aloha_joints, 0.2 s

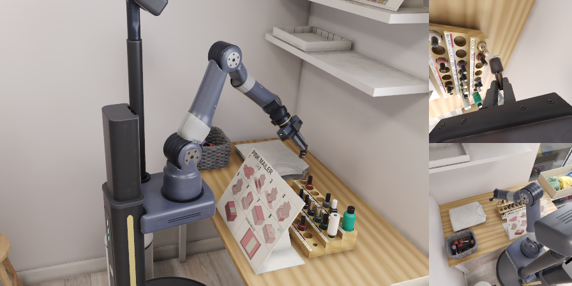R joints -10 32 94 -57 38 123, 592 -24 264, 51 -43 -74, 84 41 35, 13. Torso joints 534. Base. Camera -482 -1271 1034, 42 80 -44, 89 -45 4
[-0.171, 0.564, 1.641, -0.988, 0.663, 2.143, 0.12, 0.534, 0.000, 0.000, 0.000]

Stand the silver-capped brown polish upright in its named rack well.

[-0.094, 0.621, 1.647, -1.152, 0.650, 2.126, 0.08, 0.534, 0.000, 0.000, 0.000]
